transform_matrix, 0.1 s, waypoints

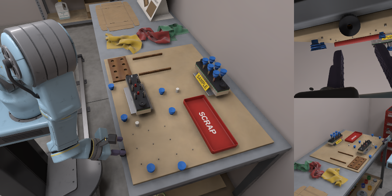R 363 -269 58, 81 0 -58, 0 100 0, 45. Base. Camera 368 -617 683, 18 66 -73, 96 -27 -2
matrix: -0.581 -0.002 0.814 0.363 0.001 1.000 0.003 -0.269 -0.814 0.002 -0.581 0.058; gripper: 0.045
base: 0.000 0.000 0.000

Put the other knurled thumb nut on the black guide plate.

matrix: -0.555 0.015 0.832 0.357 0.010 1.000 -0.012 -0.276 -0.832 0.002 -0.555 0.054
